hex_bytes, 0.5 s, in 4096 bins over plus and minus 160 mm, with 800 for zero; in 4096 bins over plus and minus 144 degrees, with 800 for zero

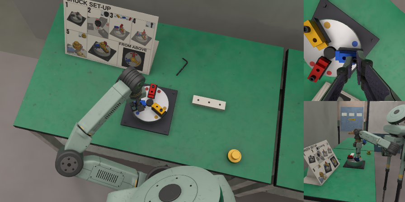R -54 1287 461, 0 100 0, -93 0 -37, 9. Base. Camera 2256, 1 94 34, 100 -1 0

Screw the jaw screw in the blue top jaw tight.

8068098027FC80190DD1A800800800
